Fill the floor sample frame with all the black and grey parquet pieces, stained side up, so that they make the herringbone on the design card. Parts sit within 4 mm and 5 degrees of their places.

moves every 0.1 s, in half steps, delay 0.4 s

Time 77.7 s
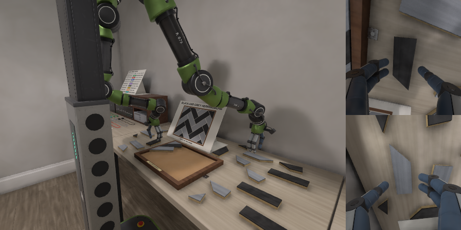C513 R613595458499600500420499440060t500461645i512539646m488539646e524507420 L467600517502600498424503564059t500539646i512463647m488463646e400516487

L498524498
L498520498
L500510500
hold
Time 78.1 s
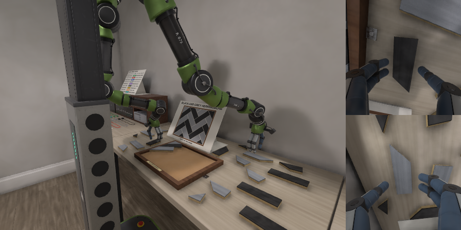C513 R613595458499600500420499440060t500461645i512539646m488539646e524507420 L467602516502600498424503565059t500539646i512463647m488463646e401516487

hold
hold
Lt500496500i500504500m500504500
Lt500495500i500505500m500505500
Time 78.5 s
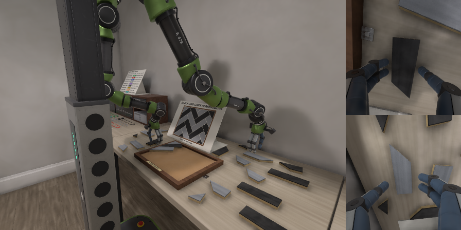C513 R613595458499600500420499440060t500461645i512539646m488539646e524507420 L468606516502600498424503565059t500539646i512463647m488463646e402516487

Lt500495500i500505500
Lt500495500i500505500m500505500
Lt500494500i500505500m500505500
Lt500494500i500505500m500505500
Lt500499500i500505500m500505500
Lt500497499i500502500m500502500
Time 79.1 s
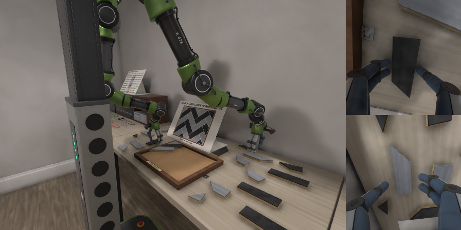C513 R613595458499600500420499440060t500461645i512539646m488539646e524507420 L468606516502600498424503564051t500535646i512466647m488466646e402516487

Lt500493498i500504499m500504499
Lt500489497i500506498m500506498
hold
Li500507499m500507499
hold
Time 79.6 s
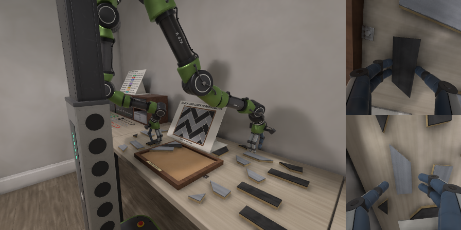C513 R613595458499600500420499440060t500461645i512539646m488539646e524507420 L468606516502600498424503564044t500532646i512470647m488470647e402516487

Li500508499
hold
hold
L498492498498500500500
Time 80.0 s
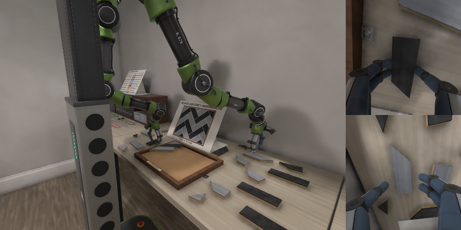C513 R613595458499600500420499440060t500461645i512539646m488539646e524507420 L468606516502600498424503564043t500530645i512470647m488470646e402516487

L498484498
L498472498
L498462498
L500456496500496500500
L500456494500492500500
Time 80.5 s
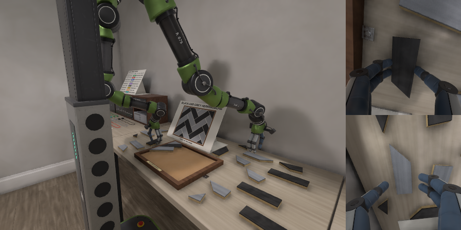C513 R613595458499600500420499440060t500461645i512539646m488539646e524507420 L468606516502600498424503564043t500530645i512470647m488470647e402516487

L499464490500486500500
L499474486500480500500
L499484478500472498500
L500492472502466494500
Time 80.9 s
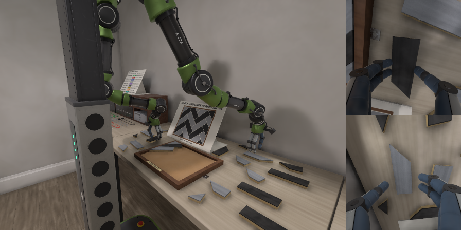C513 R613595458499600500420499440060t500461645i512539646m488539646e524507420 L468599516502600497423503564043t500530645i512470647m488470647e400516487

L500498470502462492500
L500502468499458490500
L500502468497458488500
L500500466497458488500
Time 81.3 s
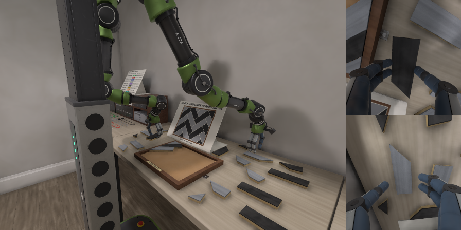C513 R613595458499600500420499440060t500461645i512539646m488539646e524507420 L468595513503600498415504553043t500530645i512470647m488470647e399516487

L500500466497458490500
L500498466498456492500
L500500468496456492500
L500500468494458492500
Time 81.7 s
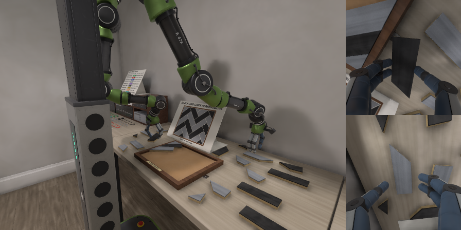C513 R613595458499600500420499440060t500461645i512539646m488539646e524507420 L469595507510599500405510530043t500530645i512470647m488470647e398516487

L500500468494458494500
L498500466494458496500
L500498466492458500500
L500498466492458502500
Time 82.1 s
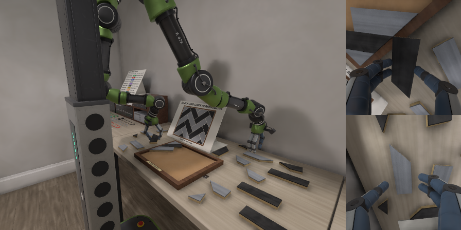C513 R613595458499600500420499440060t500461645i512539646m488539646e524507420 L469595502515599502401515503043t500530645i512470647m488470647e396515487

L504496466492458504500
L502498466492458506500
L504498468494458508500
L502498468494458508500
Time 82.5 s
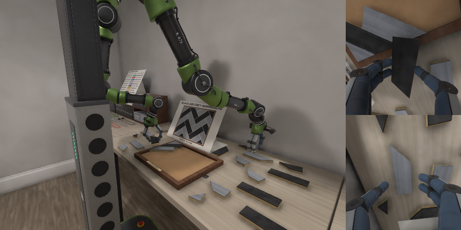C513 R613595458499600500420499440060t500461645i512539646m488539646e524507420 L469595496516599503404516477043t500530645i512470647m488470647e394515488

L502498468495458510500
L502498468495458510500
L502498468496458508500
L502496468498458506500
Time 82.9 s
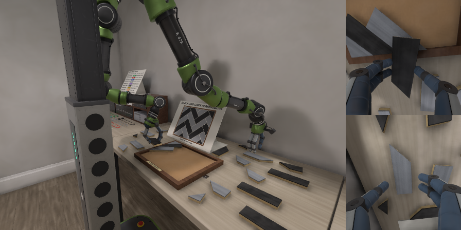C513 R613595458499600500420499440060t500461645i512539646m488539646e524507420 L470595490512599503411512455043t500530645i512470647m488470647e396515488

L500498466502456502500
L500498466504456498500
L500500464508458496500
L502500464510458493500
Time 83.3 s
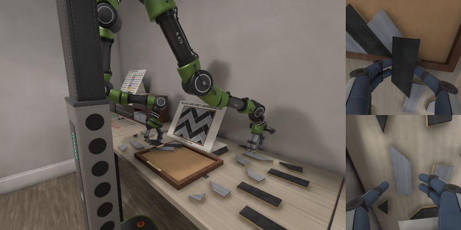C513 R613595458499600500420499440060t500461645i512539646m488539646e524507420 L471595484504600503428505431043t500530645i512470647m488470647e398516489

L500500464512458493500t500492499i500508498m500508498
L500498464512458493500
L500498466512458493500
L502500468512460493500
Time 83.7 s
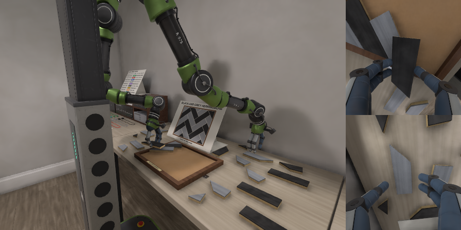C513 R613595458499600500420499440060t500461645i512539646m488539646e524507420 L471595478504600507449508414043t500530645i512470647m488470647e395515490

L500504472512466495500
L501504476510472497500
L499506482506480498500
L499504488504486498500
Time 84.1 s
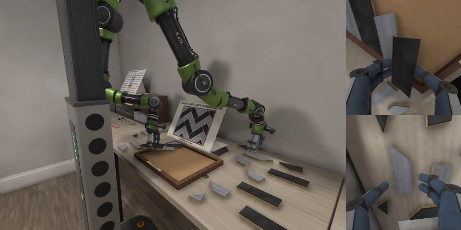C513 R613595458499600500420499440060t500461645i512539646m488539646e524507420 L471595472504599516473517405043t500531646i512471646m488471646e392514494

L498504494
hold
hold
hold
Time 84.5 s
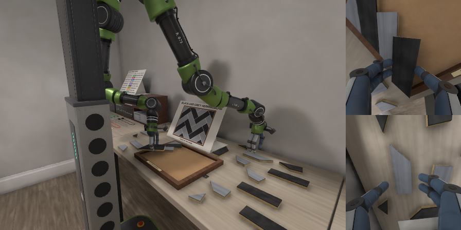C513 R613595458499600500420499440060t500461645i512539646m488539646e524507420 L472596468502597523489523403043t500531646i512471646m488471646e393514497

L498506498
L498512498
L498520500
L500524500
L500522500
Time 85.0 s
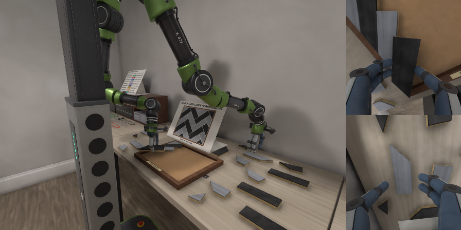C513 R613595458499600500420499440060t500461645i512539646m488539646e524507420 L472596468502597523491523403043t500531646i512471646m488471646e393514497

L500518500
hold
L498504500
hold
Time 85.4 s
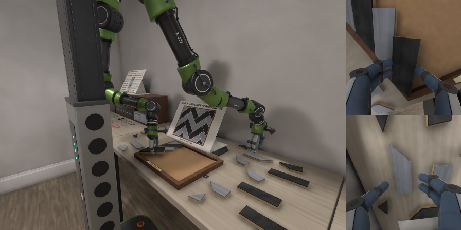C513 R613595458499600500420499440060t500461645i512539646m488539646e524507420 L472600468502597523491523403043t500531646i512471646m488471646e394515497

hold
Lt500495499i500503499m500503499
Lt500501500i500501500m500501500
Lt500502500i500499500m500499500
Lt500503500i500497500m500497500
Lt500503500i500496500m500496500
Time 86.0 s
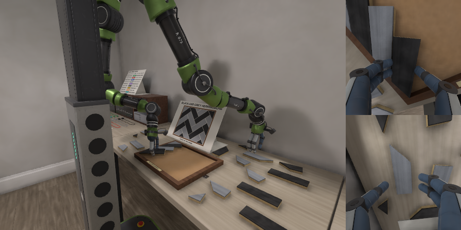C513 R613595458499600500420499440060t500461645i512539646m488539646e524507420 L472602468502597523491523403044t500531646i512470646m488470646e395515497

Lt500506500i500493500m500493500
hold
hold
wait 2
Li500499500
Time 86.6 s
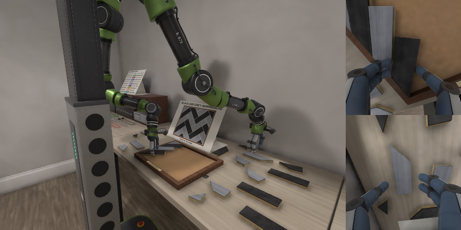C513 R613595458499600500420499440060t500461645i512539646m488539646e524507420 L472602468502597523491523403052t500535646i512466646m488466646e395515497

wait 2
L498500502
L498498506
L498498508
L496498508
L496500506
L496502506
hold
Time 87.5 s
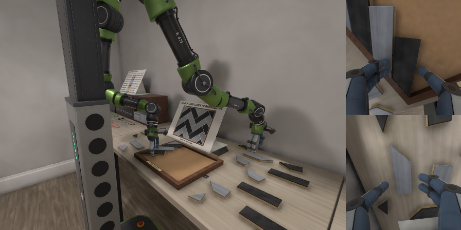C513 R613595458499600500420499440060t500461645i512539646m488539646e524507420 L472602468502597523491523403059t500539646i512462646m488463646e394515496

hold
hold
L496500502
L494500502
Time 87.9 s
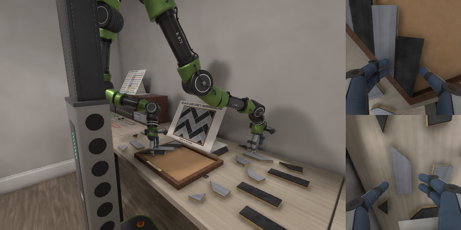C513 R613595458499600500420499440060t500461645i512539646m488539646e524507420 L472602470502597523491523403059t500539646i512462646m488463646e394515496

L492500504
hold
L494500504
L496500502
hold
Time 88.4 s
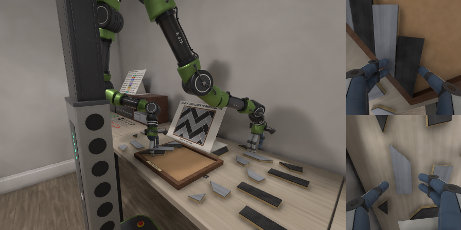C513 R613595458499600500420499440060t500461645i512539646m488539646e524507420 L472602470502597523491523403059t500539646i512462646m488463646e393515496

hold
L498496496t500499499
L498494494
L498490494496500500500
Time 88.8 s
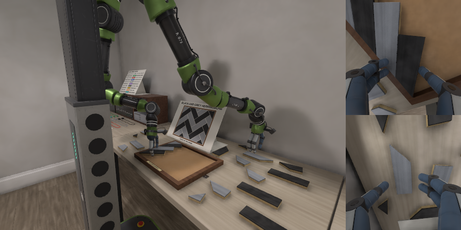C513 R613595458499600500420499440060t500461645i512539646m488539646e524507420 L471602471502597523491523403060t500540646i512462646m488463646e393514496

L498486498490500503500
L499478510486498501500t500500501
L497474524484496501500
L499476544484494501500
L500482562484494501500
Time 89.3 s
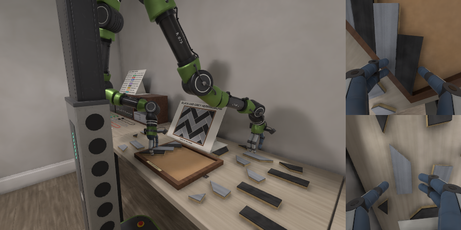C513 R613595458499600500420499440060t500461645i512539646m488539646e524507420 L471601470502598522491522403059t500539645i512462646m488463646e393514496

L501490584484490501500
L500494602486488501500
L501496616490486501500
L499498622496486500500
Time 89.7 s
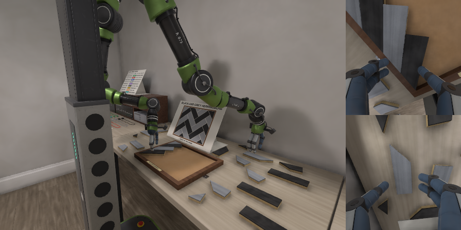C513 R613595458499600500420499440060t500461645i512539646m488539646e524507420 L471597475501599512494512401059t500539646i512462646m488463646e390514493

L499498626500486500500
L500498628502486502500
L500498630502486502500
L500498630502484502500
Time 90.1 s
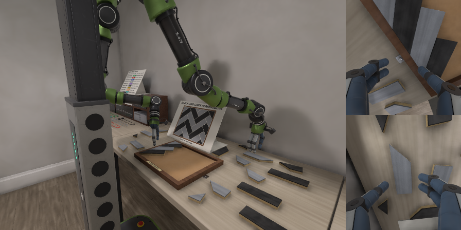C513 R613595458499600500420499440060t500461645i512539646m488539646e524507420 L471595493500600503501503400059t500539646i512462646m488463646e391514484

L500500628502484502500
L501498626504484502500
L501498626504486502500
L499498626502486502500
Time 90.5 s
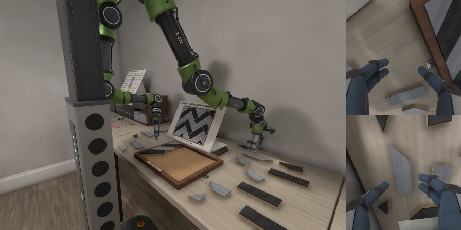C513 R613595458499600500420499440060t500461645i512539646m488539646e524507420 L472595512500600502508502400059t500539646i512462646m488463646e402516481

L500500628502486500500
L498500628502484500500
L499502624502484500500
L499504616502486502500
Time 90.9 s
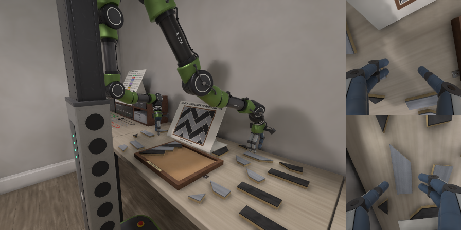C513 R613595458499600500420499440060t500461645i512539646m488539646e524507420 L472595538500600503519503402059t500539646i512462646m488463646e413517489

L500508600502488502500
L499512582502492500500
L500516560502494500500
L498516540502496500500
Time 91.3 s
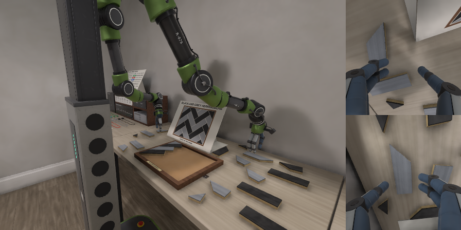C513 R613595459499600500420499440060t500461645i512539646m488539646e524507419 L472596560499600502528503404059t500539646i512462646m488463646e423516503

L497514520
L496508508500498500500
L498504500
hold
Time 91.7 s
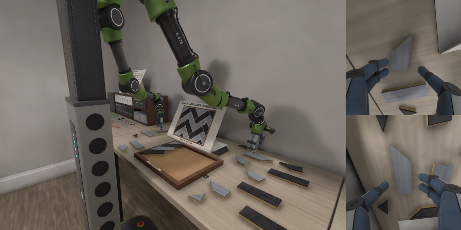C513 R613595459499600500420499440060t500461645i512539646m488539646e524507419 L472598574499600503533503406059t500539646i512462646m488463646e429512517

L500500498
hold
hold
hold
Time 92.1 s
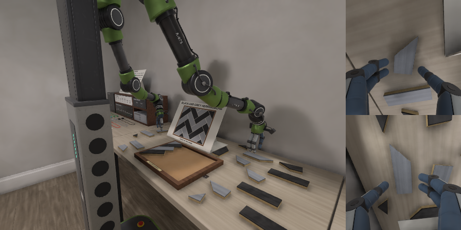C513 R613595458499600500420499440060t500461645i512539646m488539646e524507419 L472600577499600503534503406059t500539646i512462646m488463646e430511521

hold
hold
L500498496
hold
hold
L498498498
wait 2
L498504500
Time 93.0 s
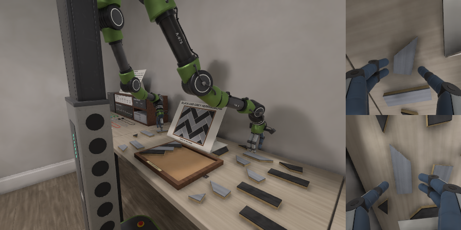C513 R613595459499600500420499440060t500461645i512539646m488539646e524507419 L472600576499600503534503406059t500539646i512462646m488463646e430511520

L500510500
L500520502
L500526502
L500524500
L500518498
L500508498
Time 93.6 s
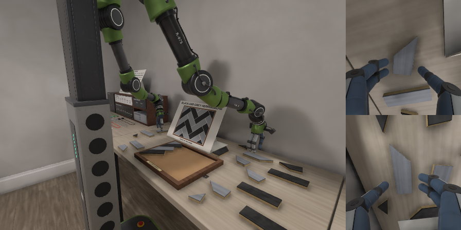C513 R613595458499600500420499440060t500461645i512539646m488539646e524507419 L472601576499600503534503406059t500539646i512462646m488463646e430511521

hold
hold
Lt500496500i500504500m500504500
Lt500495500i500505500m500505500
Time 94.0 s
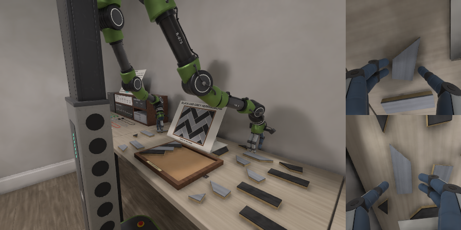C513 R613595459499600500420499440060t500461645i512539646m488539646e524507419 L472605577499600503534503406059t500539646i512462646m488463646e432509523

Lt500495500
Lt500495500i500505500m500505500
Lt500495500i500505500m500505500
Lt500494500i500505500m500505500
Lt500499500i500505500m500500501
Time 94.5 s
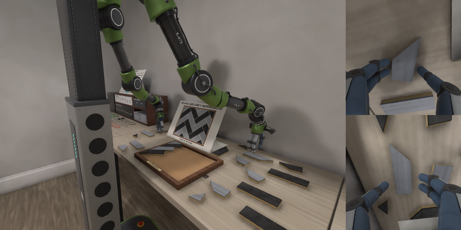C513 R613595458499600500420499440060t500461645i512539646m488539646e524507419 L472606577499600503534503406054t500536646i512465646m488465646e432509524

Lt500497499i500502500m500502500
Lt500493498i500504499m500505499
Lt500489497i500506498m500507498
Lm500507498
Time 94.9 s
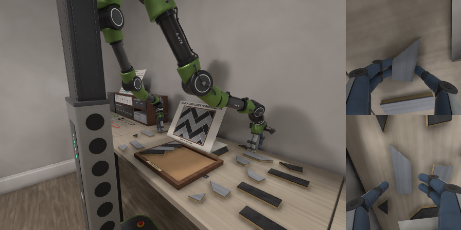C513 R613595459499600500420499440060t500461645i512539646m488539646e524507419 L472606577499600503534503406045t500531646i512469647m488469647e432509524

Li500507498m500508498
hold
hold
L498492498
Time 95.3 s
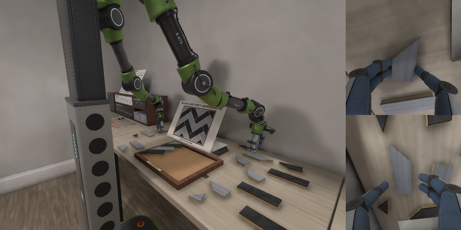C513 R613595459499600500420499440060t500461645i512539646m488539646e524507419 L472606577499600503534503406043t500530645i512469646m488470646e432509524

L500484500500500498500
L498472498
L498464498500502498500
L496458494500504500500
L493458490500508500500
L487464485500514500500
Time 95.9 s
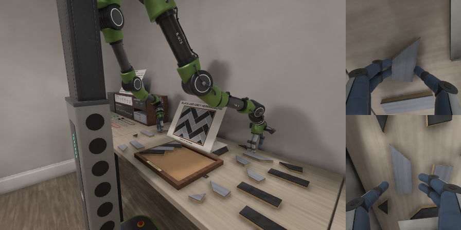C513 R613595459499600500420499440060t500461645i512539646m488539646e524507419 L472605577499600503534503406043t500530645i512470646m488470646e431510523

L483474477500520500500
L478486467504526500500
L474494459508534498500
L469498454510538495500
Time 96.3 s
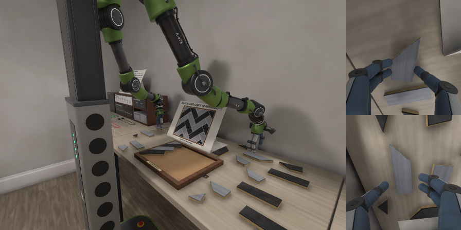C513 R613595459499600500420499440060t500461645i512539646m488539646e524507419 L472598576500600503532503405043t500530645i512470646m488470646e429511519

L467500452510540495500
L467500450510542497500
L469500448512542497500
L471500448512542499500
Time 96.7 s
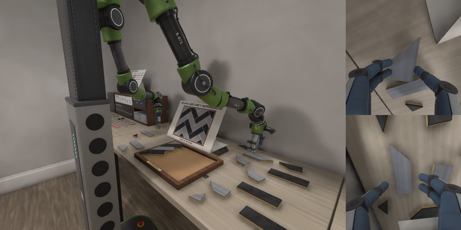C513 R613595459499600500420499440060t500461645i512539646m488539646e524507419 L469595571501600505518505402043t500530645i512470646m488470646e426514512

L471500448512542499500
L473500450510542499500
L473498452508542500500
L477498453506542502500
